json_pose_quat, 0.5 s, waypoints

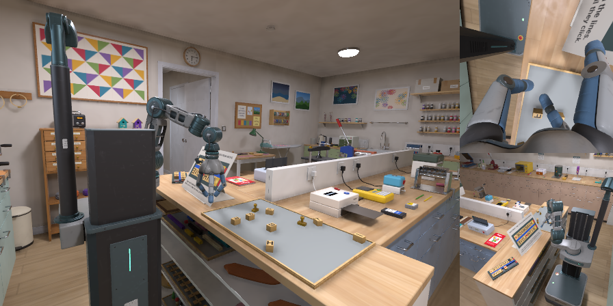R -198 -352 107, 1 1 -100, -54 -84 -1, 22, tips 0 -20 156, 114 0 146, 0 21 156, -114 0 147. Base. Camera -1032 182 417, 79 -60 -13, -60 -80 3
{"arm": {"position": [-0.198, -0.352, 0.107], "rotation": [0.004, -0.960, 0.281, -0.003], "gripper": 0.022, "thumb": [0.000, -0.020, 0.156], "index": [0.114, 0.000, 0.146], "middle": [0.000, 0.021, 0.156], "ring": [-0.114, 0.000, 0.147]}, "base": [0.000, 0.000, 0.000]}

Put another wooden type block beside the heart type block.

{"arm": {"position": [-0.359, -0.348, 0.095], "rotation": [0.002, -0.907, 0.421, 0.001], "index": [0.115, 0.000, 0.146], "middle": [0.000, 0.021, 0.155], "ring": [-0.113, 0.000, 0.147]}}
